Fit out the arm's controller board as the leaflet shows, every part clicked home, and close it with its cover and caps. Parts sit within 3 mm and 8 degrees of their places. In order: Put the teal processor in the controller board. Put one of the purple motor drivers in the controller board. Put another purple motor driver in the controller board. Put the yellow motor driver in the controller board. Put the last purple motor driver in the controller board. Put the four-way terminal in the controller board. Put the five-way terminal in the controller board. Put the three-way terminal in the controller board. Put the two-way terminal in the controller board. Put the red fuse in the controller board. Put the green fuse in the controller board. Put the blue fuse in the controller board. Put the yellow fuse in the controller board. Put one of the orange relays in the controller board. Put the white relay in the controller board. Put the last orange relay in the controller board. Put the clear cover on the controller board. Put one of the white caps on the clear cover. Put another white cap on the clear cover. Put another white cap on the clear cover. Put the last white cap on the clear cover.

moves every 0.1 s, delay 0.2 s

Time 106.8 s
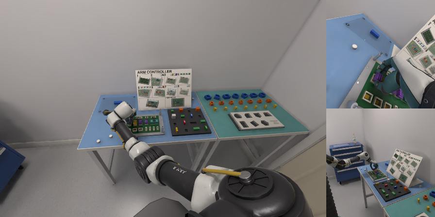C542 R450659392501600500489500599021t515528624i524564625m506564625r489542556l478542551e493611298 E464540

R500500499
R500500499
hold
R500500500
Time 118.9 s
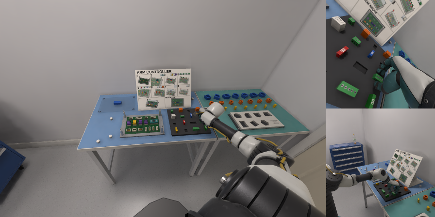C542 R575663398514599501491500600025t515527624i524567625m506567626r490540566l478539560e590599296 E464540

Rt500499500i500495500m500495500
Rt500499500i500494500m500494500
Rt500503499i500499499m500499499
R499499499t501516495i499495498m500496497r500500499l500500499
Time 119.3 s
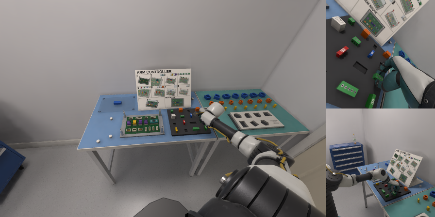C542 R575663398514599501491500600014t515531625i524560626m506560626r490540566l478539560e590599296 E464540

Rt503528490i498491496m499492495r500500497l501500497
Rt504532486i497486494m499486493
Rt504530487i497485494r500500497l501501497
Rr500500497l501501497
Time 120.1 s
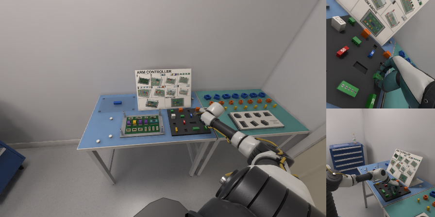C542 R575663398514599501491500600010t515534624i524558625m507559625r490540560l479540554e590600296 E464540

R500496499
R500494499
R499493499500500499500r500501498l500501499
R499494499
R499494499
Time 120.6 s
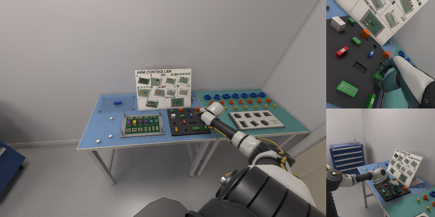C542 R575662398514599501491500600010t515534624i524558625m507559625r490541558l479540552e591599296 E464540

R500493499r499502499l500501499
R500493499
R499492499
R497490499
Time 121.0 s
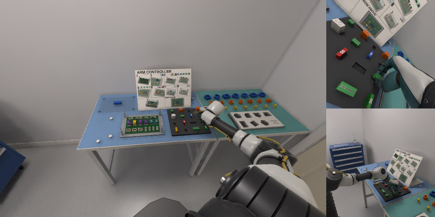C542 R575660398514599501491500600010t515534624i524559625m507559625r490542556l478541551e592597296 E464540

R494488499
R489487499501500501500
R484487498502501501500
R476487498502501501500
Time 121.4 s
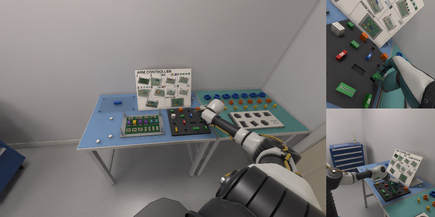C542 R574657399514599501491500600010t515534624i524559625m507559625r490543556l478542551e593595297 E464540

R469487499502500501500
R464489499502500501500
R463492499502500501500
R461495499
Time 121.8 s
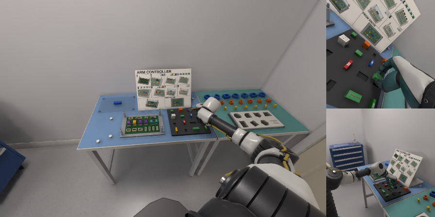C542 R565652399513599504492497600010t515534624i524559625m507559625r490543556l478542551e591597297 E464540

R461497499
R461498499
R462498499
R463498499
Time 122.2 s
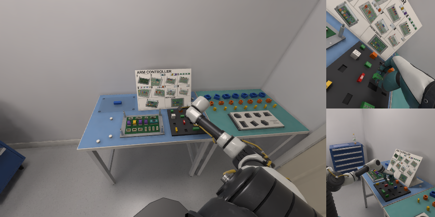C542 R550651399512599505492495600010t515534624i524559625m507559625r490543556l478542551e579609298 E464540

R463498498
R463499498
R463499498
R463499498
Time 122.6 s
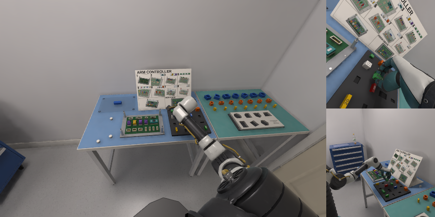C542 R535651399512599505492496600010t515534624i524559625m507559625r490543556l478542551e563618299 E464540

R462498497
R461499497
R460498498
R461498498
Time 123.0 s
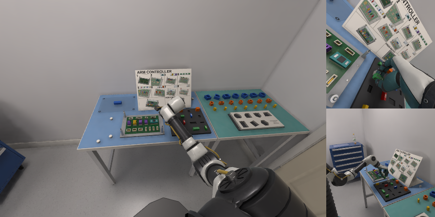C542 R520651398512599505492496600010t515534624i524558625m507559625r490543556l478542551e546623299 E464540

R463498499
R463498501
R464498504
R469499510
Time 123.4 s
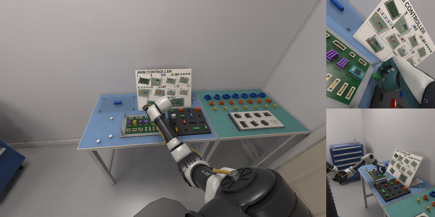C542 R504651398512599505492496600010t515534624i524558625m507559625r490543556l478542551e530623300 E464540

R476501514
R484503516
R491506515
R496508511
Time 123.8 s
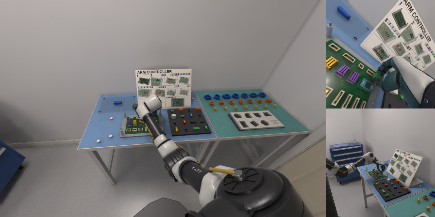C542 R491651403512599505492496600010t515534624i524558625m507559625r490543556l478542551e518619303 E464540

R498507506
R500505501
R500503499
hold
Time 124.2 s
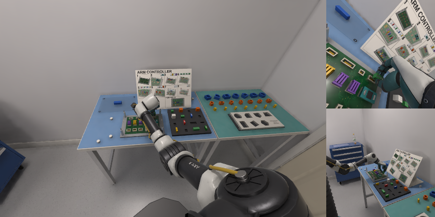C542 R489655408512599505492496600010t515534624i524558625m507559625r490543556l478542551e514615306 E464540

hold
hold
R500498499
R500499499501500500500
R499501499501500499500
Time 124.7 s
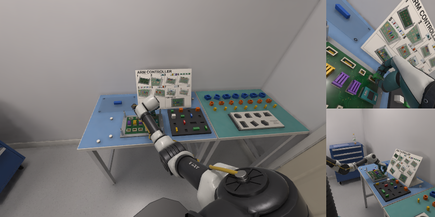C542 R489657408512599505492496600010t515534624i524558625m507559625r490543556l478542551e515615306 E464540

R499502498501500498500
R499502498502500497500
R500502498
R499502498501500498500
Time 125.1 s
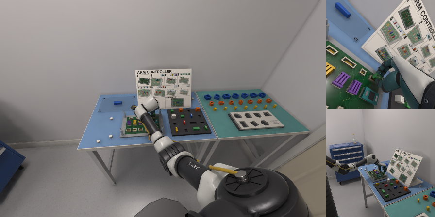C542 R489658408514599507492495599010t515534624i524558625m507559625r490543556l478542551e514616306 E464540

R500500499
hold
R500498499
R499499499
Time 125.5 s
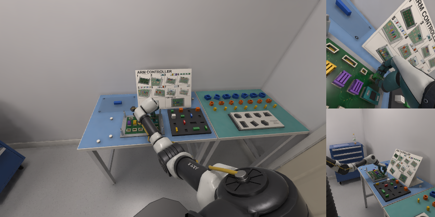C542 R489659408516598508491494599010t515534624i524558625m507559625r490543556l478542551e513616305 E464540

hold
R500499499
R500500499
R500501499
hold
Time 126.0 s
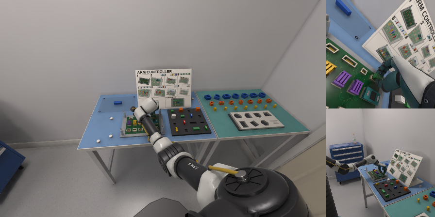C542 R489659408516598508491493599010t515534624i524558625m507559625r490543556l478542551e513616305 E464540

R500498499t505529488
hold
hold
hold
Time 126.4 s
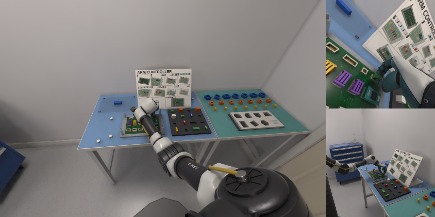C542 R489660408516598508491494599010t515534624i524558625m507559625r490543556l478542551e513616306 E464540

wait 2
R500498499t505530487i497484493m499485493
R500500498501500501500
R501503498501500502500t505531486m498485492
R501505498
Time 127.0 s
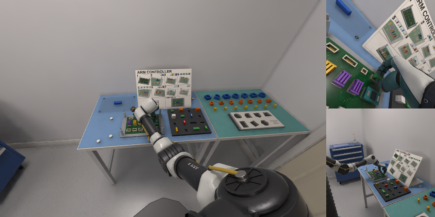C542 R489660408516598508491494599010t515533624i524558625m507559625r490543556l478542551e513616305 E464540

R500506498
R500507498
R500508498
hold
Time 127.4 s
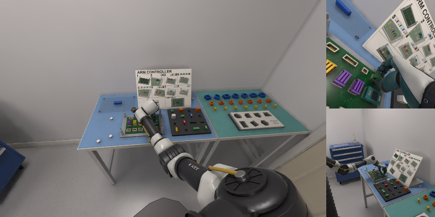C542 R489661408514599509492492599010t515533624i525558625m505558625r490543556l478542551e514617305 E464540

R500509498
R500510498
hold
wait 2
R501510498
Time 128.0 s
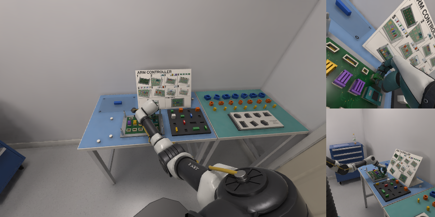C542 R489661409514599509492492599010t515533624i525557625m505558624r490543556l478542551e514616306 E464540

hold
Rt504533485i496485494
hold
hold
R501511498
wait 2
R501507498
R501504498
R501502498
R501499498
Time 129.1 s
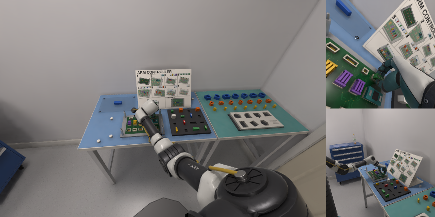C542 R489661409514599509492492599010t514533624i523558625m505558624r490543556l478542551e514616306 E464540

R501497498
R501496498
R501495498
hold
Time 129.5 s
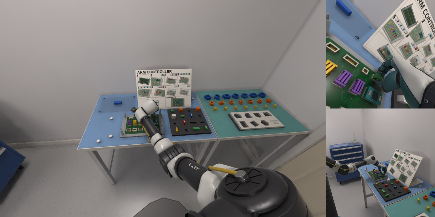C542 R489661408514599508492493599010t514534624i523558625m505559625r490543556l478542551e514616305 E464540

hold
R500497498
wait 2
Rt504531486i498483493m500484492
R500497498500500500500t502519493i499489496m500490495
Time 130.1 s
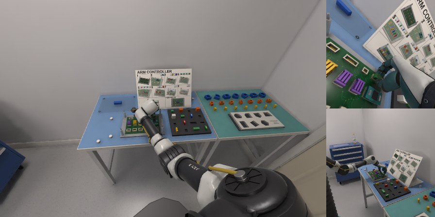C542 R489661407514599508491493599010t514534624i524559625m504559625r490543556l478542551e514617304 E464540

Rt500503499i499498499m500498499
Rt500498500i499502500m500502500
Rt500496500i499504500m500504500
Rt500493500i500507500m500506500r500499501l500499501
R500498499i500507499m501507499r500499502
Rt501496500i500504500m501504500r500498506l501498505
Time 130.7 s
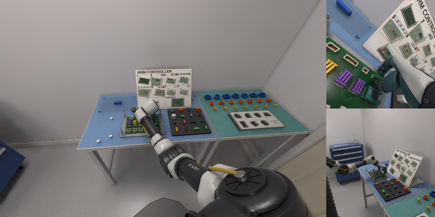C542 R489661407514599508491493599017t514531624i523562626m505563625r490543556l478542551e514617304 E464540

Rt501499500m501501500r500499504l501499503
Rr500499507l501499506
hold
Rr500499504l500499504
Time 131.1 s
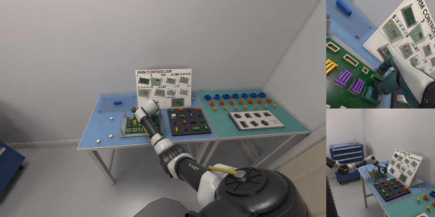C542 R489661407514599508491493599027t515526624i523568625m506568625r490541561l478540555e514617305 E464540

Rr500500502l500500502
Rl500500501
hold
R500496499
R500492499
R501487499
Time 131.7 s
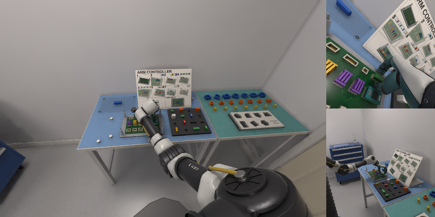C542 R489661407514599508491493599026t515526624i523568625m506567625r490540566l479539560e514617305 E464540

R501484499
R501481498
R501478495
R505481487497500500500
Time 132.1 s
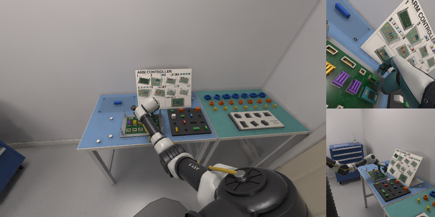C542 R489656407514599508491493599026t515526624i523567625m506567625r490540566l479539560e514617305 E464540

R509487479493500500500
R518493479494499500500
R528496483
R536499487499500500500
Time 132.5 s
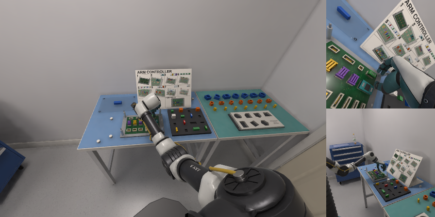C542 R492650402514599503491498600026t515526624i523567625m506567625r490540566l479539560e517618304 E464540

R538499489
R538500490
R538501490
R538501490
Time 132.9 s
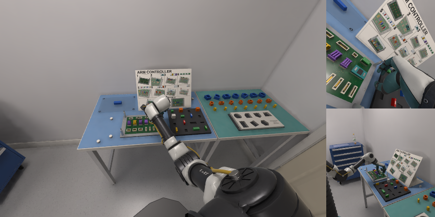C542 R506650397514599502491499600026t515526624i523567625m506567625r490540566l479539560e529623300 E464540

R538501491
R537501491
R537501490
R537500490
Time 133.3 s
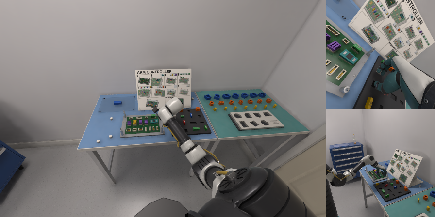C542 R521651393514599502491499600026t515526624i523567625m506567625r490540566l479539560e547624297 E464540

R537500491
R537500492
R537500491
R537501489
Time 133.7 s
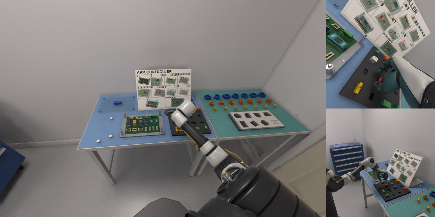C542 R536652390514599502491499600026t515526624i523567625m506567625r490540566l479539560e567619294 E464540

R535502487
R531503488
R526504490
R520505492
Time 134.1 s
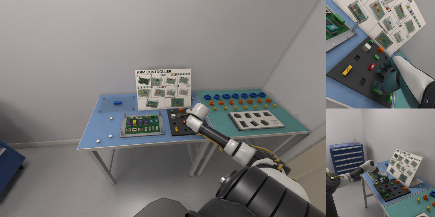C542 R551654385514599502491499600026t515526624i523567625m506567625r490540566l479539560e588605292 E464540

R516506494
R511505496
R507503498
R503501499
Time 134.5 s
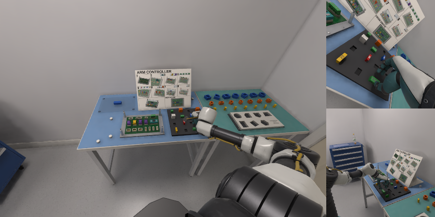C542 R559657382514599502491500600026t515526624i523567625m506567625r490540566l479539560e599590292 E464540

R501499499
hold
hold
hold
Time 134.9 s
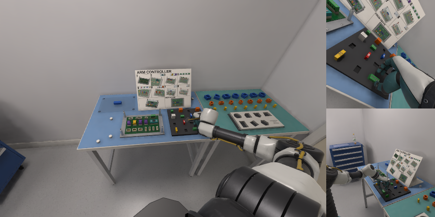C542 R561657382514599502491500600026t515526624i523567625m506567625r490540566l479539560e601588292 E464540

R499500499
R499503498
R499505498
R498506498
R498507499
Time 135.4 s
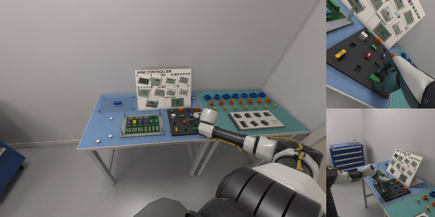C542 R561658382514599502491500600026t515526624i523567625m506567625r490540566l479539560e600589291 E464540

R499508498
R500506499
R500504499
hold
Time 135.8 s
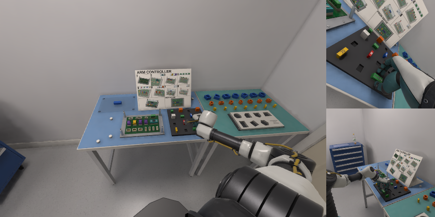C542 R560662382514599502491500600026t515526624i523567625m506567625r490540566l479539560e598595289 E464540

hold
hold
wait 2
R499499500
hold
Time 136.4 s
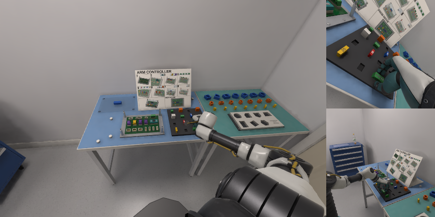C542 R560663381514599502491500600026t515526624i523567625m506567625r490540566l479539560e597597288 E464540

R499499499499500500500
R499498499
hold
hold
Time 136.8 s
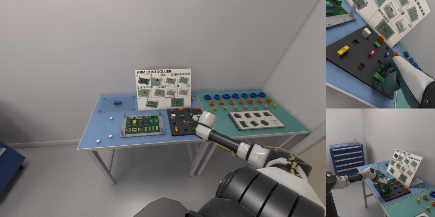C542 R560663381514599501491500600026t515526624i523567625m506567625r490540566l479539560e597598288 E464540

Rt500504500i500495500m501495500
hold
Ri500494500m500495500
Rt500503501i500494500m500495500
Ri500494500m500495500
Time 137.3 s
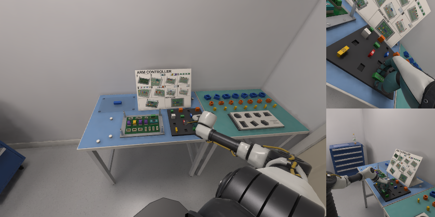C542 R560663382514599501491500600020t515529624i523564626m507564625r490540566l479539560e597598288 E464540

Rt500504500i500494500m500495500
Rt500502499i500498499m500499499
Rt501514495i499494497m499495497r500500499l500500499
Rt502525491i498489495m499490495r500500497l501500497
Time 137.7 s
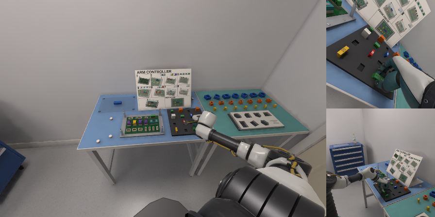C542 R560663382514599501491500600014t515530625i524559626m507559626r490540566l479539560e597598288 E464540

Rt504531487i497485494m499486494
Rr500500497
Ri497484494m499486493r500500497l500500498
Rl500500498
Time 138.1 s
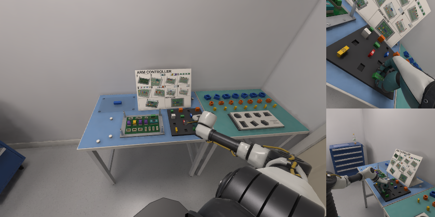C542 R560663382514599501491501600011t515533624i524558625m506559625r490540564l479539557e597598288 E464540

Rr500500497l500500498
Rr500501497l501501498
hold
R499497499t503529488r500501497l500501498
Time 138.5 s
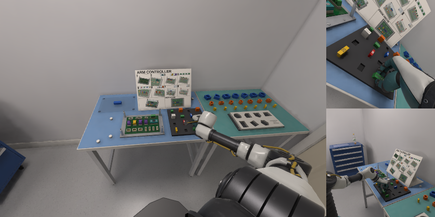C542 R560663382514599501491500600010t515533624i523558626m505558625r490540560l479539555e597598288 E464540

R500495500
R500494500
R500494500i497484493r500501498l500501499
R500493499
